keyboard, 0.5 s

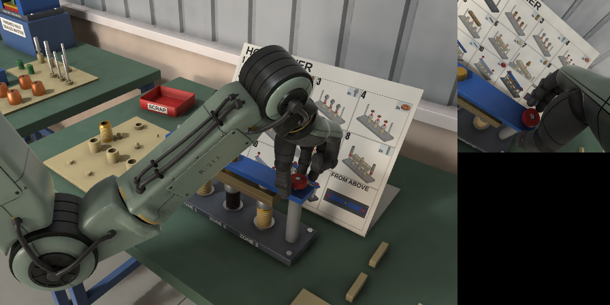R 117 435 565, 0 100 1, 63 -1 77, 48, tips 23 21 149, 31 88 150, 8 88 150, -13 49 79. Base. Camera 597, 0 56 83, 100 1 0

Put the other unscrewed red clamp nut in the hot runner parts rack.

> x10 thumb -2 7 0 index 0 -5 0 middle 0 -5 0
